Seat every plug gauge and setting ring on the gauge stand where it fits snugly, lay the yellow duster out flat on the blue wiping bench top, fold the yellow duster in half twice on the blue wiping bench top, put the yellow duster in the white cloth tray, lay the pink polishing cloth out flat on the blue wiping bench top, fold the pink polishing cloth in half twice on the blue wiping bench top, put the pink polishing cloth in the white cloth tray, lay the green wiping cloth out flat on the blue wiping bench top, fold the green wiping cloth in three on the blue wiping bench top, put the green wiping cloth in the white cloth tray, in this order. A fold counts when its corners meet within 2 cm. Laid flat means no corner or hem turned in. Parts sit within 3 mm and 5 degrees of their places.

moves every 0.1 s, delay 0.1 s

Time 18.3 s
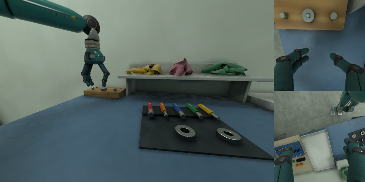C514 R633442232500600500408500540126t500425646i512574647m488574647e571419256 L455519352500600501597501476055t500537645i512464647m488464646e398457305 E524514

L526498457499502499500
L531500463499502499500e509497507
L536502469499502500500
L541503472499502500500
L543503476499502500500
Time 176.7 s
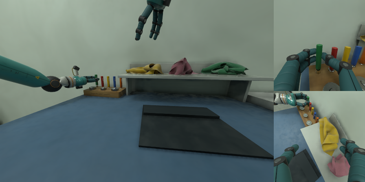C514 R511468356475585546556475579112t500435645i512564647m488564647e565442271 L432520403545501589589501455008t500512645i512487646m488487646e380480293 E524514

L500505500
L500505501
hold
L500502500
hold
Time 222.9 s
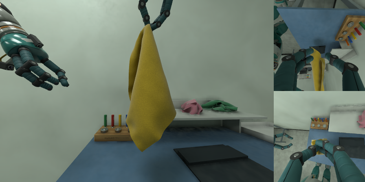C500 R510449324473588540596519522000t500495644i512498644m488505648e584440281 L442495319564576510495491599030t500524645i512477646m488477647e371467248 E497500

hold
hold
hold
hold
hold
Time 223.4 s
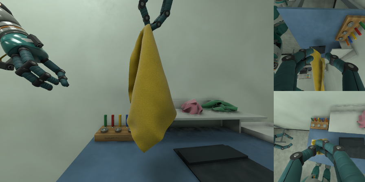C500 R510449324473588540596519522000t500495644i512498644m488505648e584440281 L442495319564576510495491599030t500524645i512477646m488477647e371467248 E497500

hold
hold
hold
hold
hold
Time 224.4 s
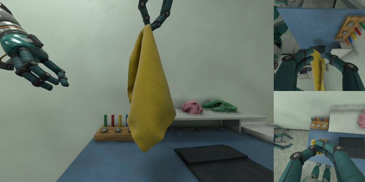C500 R510449324473588540596519522000t500495644i512498644m488505648e584440281 L442495319564576510495491599030t500524645i512477646m488477647e371467248 E497500

hold
hold
hold
hold
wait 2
L504501501500500498500t500501500i500499500m500499500
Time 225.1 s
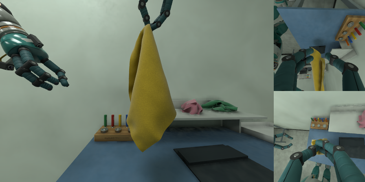C500 R510449324473588540596519522000t500495644i512498644m488505648e584440281 L442495319564576510495491599030t500524645i512477646m488477647e371467248 E497500

L508502502500500495500
L513504504499501490500
L518506506499501486500
L522507507499501485500
L523506508500501484500
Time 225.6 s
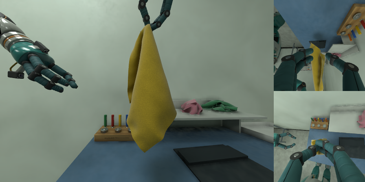C500 R510450324473588540596519522000t500495644i512498644m488505648e584440281 L449496321576565508495493600032t500525645i512476646m488476647e372471250 E497500

L524506508500501484500
L526507509499501484500
L528508508499501484500
L529509507499501484500
L527508507499501486500
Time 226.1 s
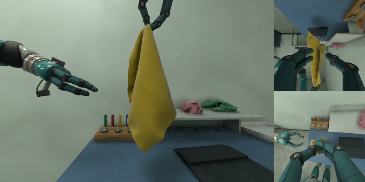C500 R510450324473588540596519522000t500495644i512498644m488505648e584440281 L466500325593537505496496600032t500525645i512476646m488476647e376486257 E497500

L526507506499500489500
L525505505499500491500
L522504504499500493500
L521503504499500494500
L520502503499500494500
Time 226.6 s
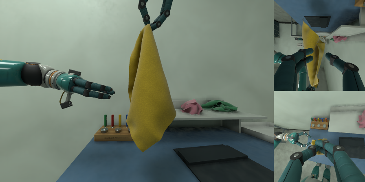C500 R510449324473588540596519522000t500495644i512498644m488505648e584440281 L478502328597522504496499600032t500525645i512476646m488476647e382496262 E497500

L516502502499500495500
L510501502500500497500
L505501501
hold
hold
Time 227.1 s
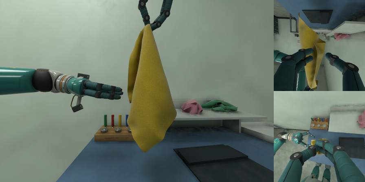C500 R510449324473588540596519522000t500495644i512498644m488505648e584440281 L483502329598517504496500600032t500525645i512476646m488476647e385499264 E497500

L500500500
hold
hold
hold
L501500501
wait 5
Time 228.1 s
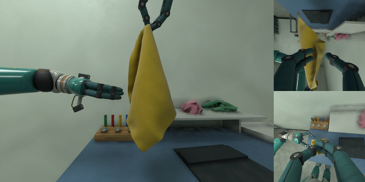C500 R510449324473588540596519522000t500495644i512498644m488505648e584440281 L484502329598517504496500600032t500525645i512476646m488476647e385499264 E497500

hold
L503500500
L507501500
L511502500
L512502500
L513502500
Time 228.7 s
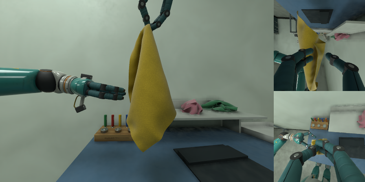C500 R510449324473588540596519522000t500495644i512498644m488505648e584440281 L486503329598517504496500600032t500525645i512476646m488476647e386500266 E497500

L513502500
L513502500
L513502500
L511501500
L509501500
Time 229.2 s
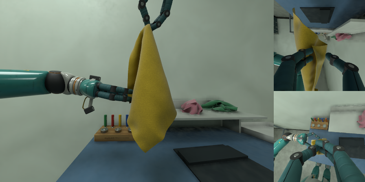C500 R510449324473588540596519522000t500495644i512498644m488505648e584440281 L493504329598517504496500600032t500525645i512476646m488476647e390500268 E497500

hold
hold
L500500501
hold
hold
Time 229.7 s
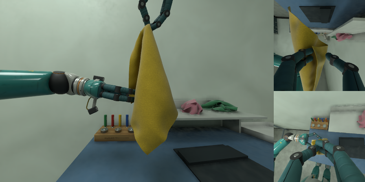C500 R510449324473588540596519522000t500495644i512498644m488505648e584440281 L496504329598517504496500600032t500525645i512476646m488476647e391500269 E497500

hold
hold
hold
hold
hold
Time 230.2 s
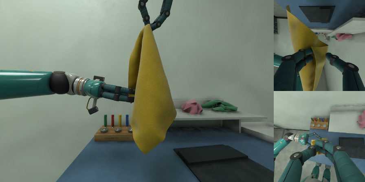C500 R510449324473588540596519522000t500495644i512498644m488505648e584440281 L496504329598517504496500600032t500525645i512476646m488476647e391500269 E497500

hold
hold
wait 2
L500500499t500496500i500503500m500504500
L501500498t500495500i500504500m500505500
L501501498i500504500m500505500
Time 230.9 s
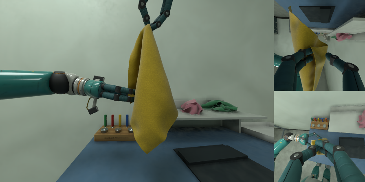C500 R510449324473588540596519522000t500495644i512498644m488505648e584440281 L496504329598517504496500600031t500524645i512477646m488477647e391500269 E497500

L500501498t500495500i500504500m500505500
Lt500495500i500504500m500505500
Lt500495500i500504500m500505500
Lt500495500i500504500m500505500
Lt500495500i500504500m500505500
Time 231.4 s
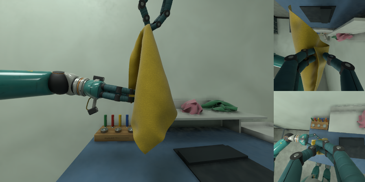C500 R510449324473588540596519522000t500495644i512498644m488505648e584440281 L496504328598517504496500600016t500517645i512483646m488484647e391501269 E497500

Lt500495500i500504500m500505500
Lt500495500i500504500m500505500
Lt500495500i500504500m500505500
Lt500495500i500504500m500505500
Lt500495500i500504500m500505500
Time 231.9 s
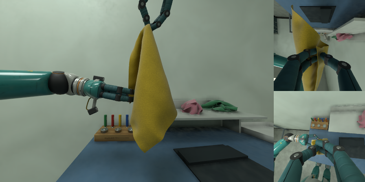C500 R510449324473588540596519522000t500495644i512498644m488505648e584440281 L496504328598517504496500600001t500508645i512489646m488492647e391501269 E497500

Lt500495500i500505500m500506500
Lt500494499i500505500m500507499
Lt500498499i500506500
Li500507499m500504498
Li500508499
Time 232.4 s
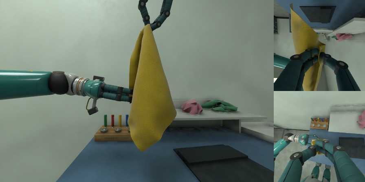C500 R510449324473588540596519522000t500495644i512498644m488505648e584440281 L496504328598517504496500600000t500508647i512492648m488494648e391501269 E497500

Lt500494498i500504498m500505498
Lt500486494i500509495m500511495
Lt500479489i500514492m500517492
Lt500476486i500517491m500520490
hold
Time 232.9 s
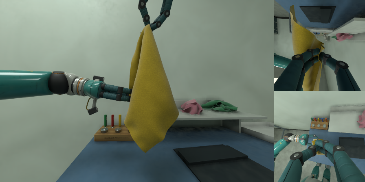C500 R510449324473588540596519522000t500495644i512498644m488505648e584440281 L496504328598517504496500600000t500507646i512495647m488496647e391501269 E497500

hold
hold
hold
hold
hold
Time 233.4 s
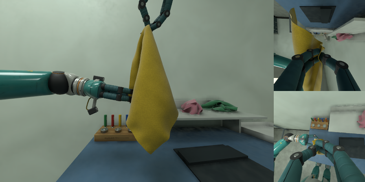C500 R510449324473588540596519522000t500495644i512498644m488505648e584440281 L496504328598517504496500600000t500506646i512495647m488497647e391501269 E497500

hold
hold
hold
hold
hold
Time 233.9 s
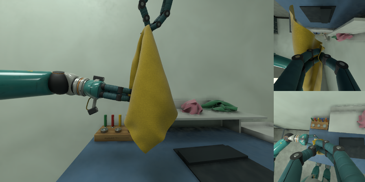C500 R510449324473588540596519522000t500495644i512498644m488505648e584440281 L496504328598517504496500600000t500506646i512495647m488497647e391501269 E497500

hold
hold
hold
hold
hold
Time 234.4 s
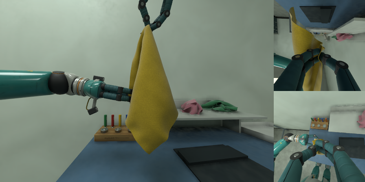C500 R510449324473588540596519522000t500495644i512498644m488505648e584440281 L496504328598517504496500600000t500506646i512495647m488497647e391501269 E497500

hold
hold
hold
hold
hold
hold
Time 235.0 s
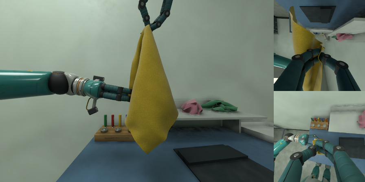C500 R510449324473588540596519522000t500495644i512498644m488505648e584440281 L496504328598517504496500600000t500506646i512495647m488497647e391501269 E497500

hold
hold
hold
hold
hold
hold
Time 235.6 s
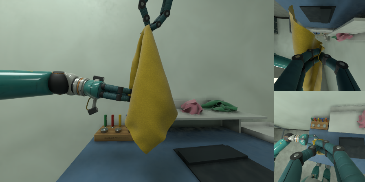C500 R510449324473588540596519522000t500495644i512498644m488505648e584440281 L496504328598517504496500600000t500506646i512495647m488497647e391501269 E497500

hold
hold
hold
hold
hold
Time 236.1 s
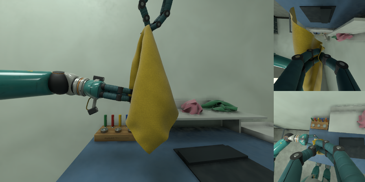C500 R510449324473588540596519522000t500495644i512498644m488505648e584440281 L496504328598517504496500600000t500506646i512495647m488497647e391501269 E497500

hold
R501501499500501500500 L498499499500500501500
R502503499499502500500 L496498498500500503500
R503505498498504501500 L492496497499500506500
R505507496498506501500 L489495496499500509500
R507509495497508501500 L487494494500500512500
R508510496496509501500 L485494492500500514500
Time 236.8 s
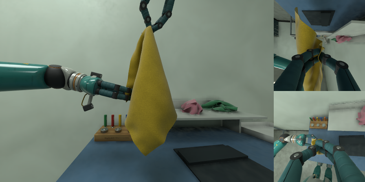C500 R511451323474588540596521516000t500495644i512498644m488505648e586441280 L493503327597526504496500600000t500506646i512495647m488497647e388495268 E497500

R508511495496509501500 L484493491499500515500
R507511494496509501500 L483493491499500515500
R506512494496510501500 L483492491499500515500
R506513494496510501500 L484492492499500515500
R506514495496510501500 L485491493499501515500
